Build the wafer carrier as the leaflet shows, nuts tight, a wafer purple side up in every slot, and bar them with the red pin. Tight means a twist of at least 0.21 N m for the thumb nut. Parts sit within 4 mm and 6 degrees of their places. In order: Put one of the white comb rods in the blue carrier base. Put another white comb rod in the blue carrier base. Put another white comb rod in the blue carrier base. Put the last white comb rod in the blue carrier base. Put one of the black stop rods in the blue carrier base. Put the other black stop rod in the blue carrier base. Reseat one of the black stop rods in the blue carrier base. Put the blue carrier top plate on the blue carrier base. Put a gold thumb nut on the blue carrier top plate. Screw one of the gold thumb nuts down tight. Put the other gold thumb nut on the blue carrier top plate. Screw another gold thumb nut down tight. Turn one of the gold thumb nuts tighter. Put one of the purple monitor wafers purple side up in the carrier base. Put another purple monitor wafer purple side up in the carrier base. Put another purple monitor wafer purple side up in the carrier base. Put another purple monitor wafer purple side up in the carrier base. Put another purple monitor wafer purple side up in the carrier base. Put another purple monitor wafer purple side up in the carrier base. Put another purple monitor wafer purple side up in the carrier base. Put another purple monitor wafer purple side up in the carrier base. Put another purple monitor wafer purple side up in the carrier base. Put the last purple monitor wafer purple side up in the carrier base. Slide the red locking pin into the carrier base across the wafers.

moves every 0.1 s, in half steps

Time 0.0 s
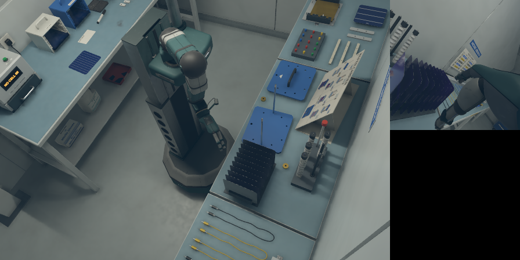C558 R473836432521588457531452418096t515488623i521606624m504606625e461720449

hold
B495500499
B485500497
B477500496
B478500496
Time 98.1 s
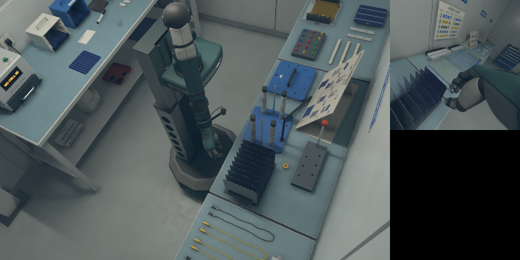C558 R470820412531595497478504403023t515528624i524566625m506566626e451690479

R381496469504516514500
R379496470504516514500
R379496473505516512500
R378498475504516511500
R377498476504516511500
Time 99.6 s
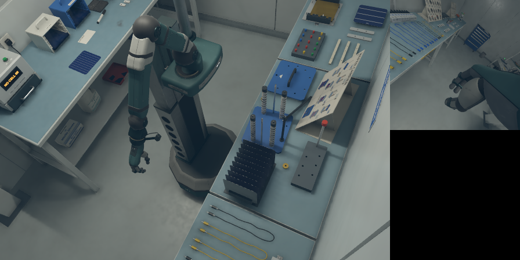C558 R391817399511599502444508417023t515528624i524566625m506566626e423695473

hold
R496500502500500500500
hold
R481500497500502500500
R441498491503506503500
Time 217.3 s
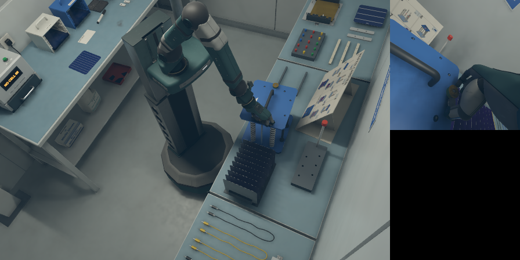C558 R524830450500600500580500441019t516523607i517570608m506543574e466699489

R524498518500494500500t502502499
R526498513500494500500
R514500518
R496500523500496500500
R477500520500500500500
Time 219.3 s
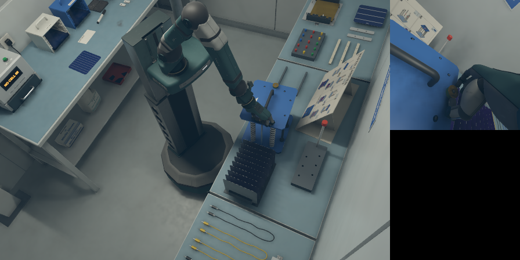C558 R524830450500600500580500440018t515524607i517570607m506543574e466699489

R524500518500494500500
R526500513500494500500t503501499
R512500516
R496500523500496500500
R477498520t500501500
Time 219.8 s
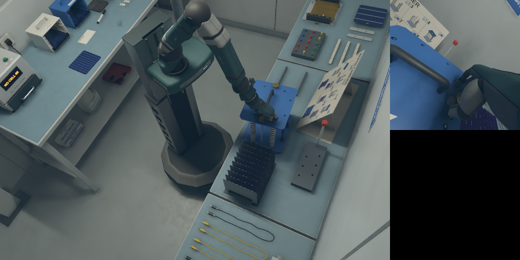C558 R528830455500600500583500444018t518524606i517570607m506543574e468699491

R468498509500502500500t499500500
R477500493500506500500
R490500481500506500500
R493502475500506500500
R484500475500506500500
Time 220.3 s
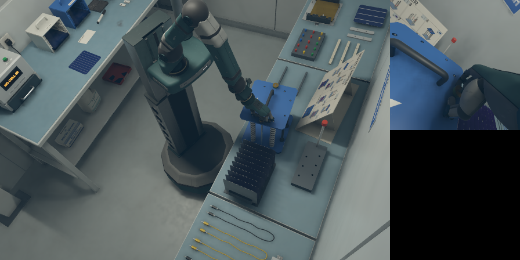C558 R523830453500600500581500442018t517524606i517571608m506543574e466698490

R476500482500506500500
R475500486500506500500
R488500481500506500500i500497500
R504500471500506500500i500496500
R521500476500502500500
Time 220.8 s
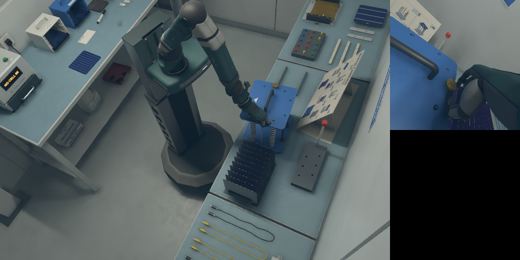C558 R520830448500600500578500437017t517524606i517569608m506543574e465698488

R529500488500498500500i500500499
R519500514500494500500i500501500
R505500534500492500500
R500498530
Rt502500501
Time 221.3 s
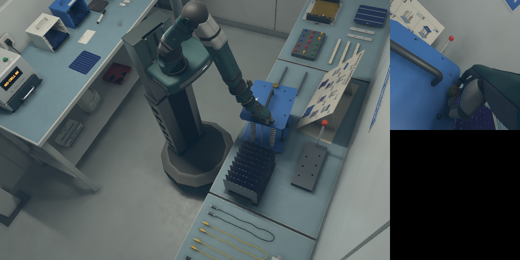C558 R524830451500600500581500441018t517524606i517570608m506543574e466699489

hold
hold
R480498498500502500500
R466498494500506500500
R476498482500508500500
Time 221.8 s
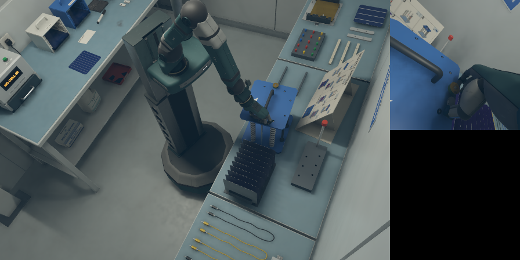C558 R521829451500600500579500439019t517524607i517572608m506543574e464698489

R498498472t499500499i500498499
R520498475
R529500488500498500500
R520500507500496500500
R507500522500494500500
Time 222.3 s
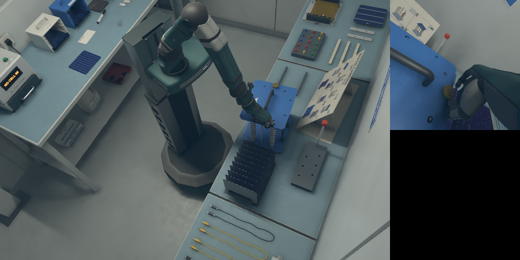C558 R524829447500600500579500439018t514524606i517570608m506543574e466699488

R507500528500494500500t503501500
R516500527500494500500t504501500
R524500518500494500500t504501500
R525500511500494500500
R514500518500494500500t502502500
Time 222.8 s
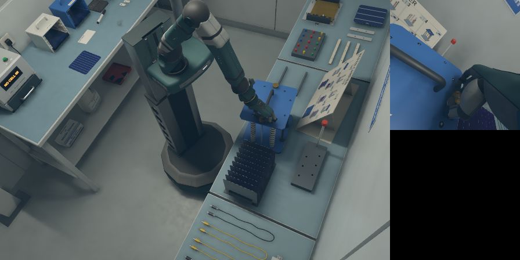C558 R527829453500600500582500443019t518523607i517570608m506543574e467699490

R497500524
R477500520t500501500
R465500509500502500500t499500500
R477500493500504500500t498500500
R490500481500506500500
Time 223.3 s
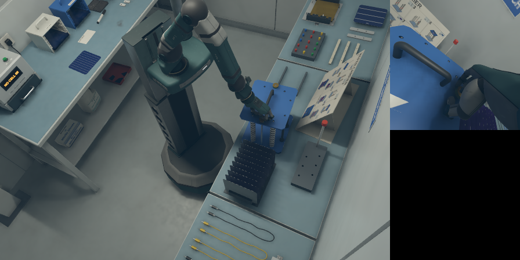C558 R524829456500600500583500444018t518524607i517571608m506543574e466698491

R490500475500506500500
R483500474500508500500
R476500482500508500500
R477500487500506500500i500497500
R488500481500506500500i500496499
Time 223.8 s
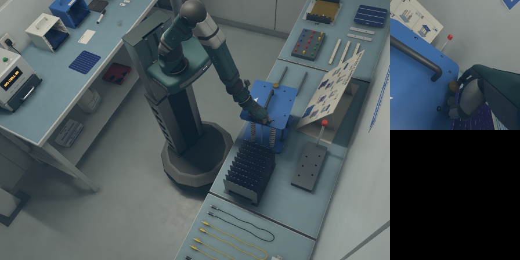C558 R520829451500600500579500439018t517524607i516572608m506543574e464697489

R502500470
R520500475
R529500488500498500500i500501500
R520500507500496500500
R507500522500494500500
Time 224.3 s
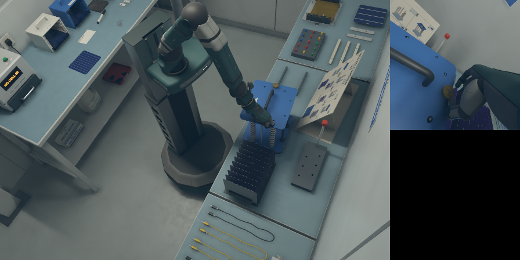C558 R524829447500600500579500439018t514524607i517569607m506543574e466699488

R507500528500494500500
R516500527500494500500t504500499
R524500518500494500500
R525500511500494500500t503501499
R512500516500494500500
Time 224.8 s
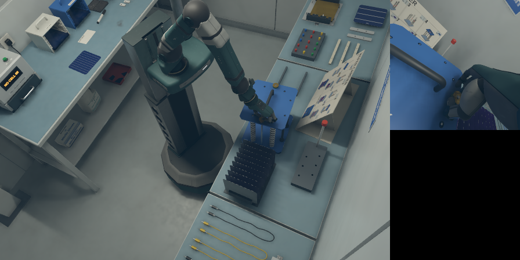C558 R527829453500600500582500443019t518523607i517570607m506543574e467699490

R496500523
R477500520
R468500509500504500500t499500500
R477500493
R490500481500506500500
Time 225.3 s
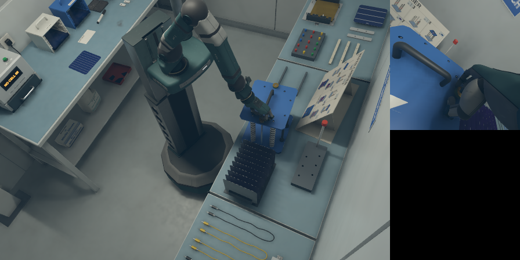C558 R524829456500600500582500443018t518524606i517571608m506543574e466698491

R490500475500506500500
R483500474500508500500i499498500
R476500482500506500500
R477500487500506500500i500496499
R488500481500506500500
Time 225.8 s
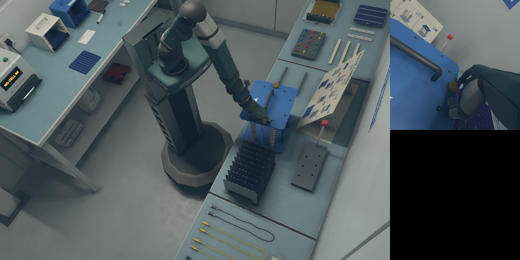C558 R520829451500600500579500439019t517524606i516572608m506543574e464697489

R504500471i500495499
R520500475i500498499
R529500488500498500500i500501500
R519500514500494500500
R504500535500492500500
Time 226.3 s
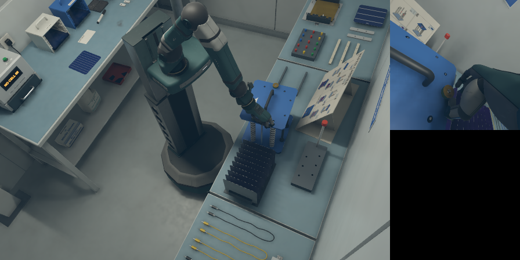C558 R524829448500600500579500439017t515524606i517569607m506543574e466699488

R500500530
hold
hold
hold
R480504498500504500500
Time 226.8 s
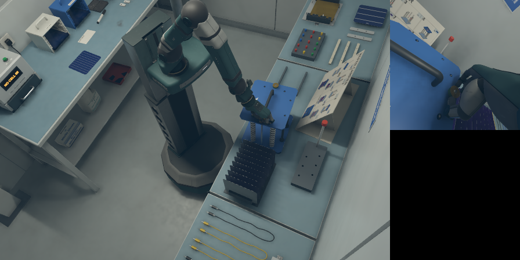C558 R524829451500600500581500441017t517524606i517569607m506543574e466698489

R467508495500506500500
R478506480500508500500
R500502470
R520500475
R528500490500498500500
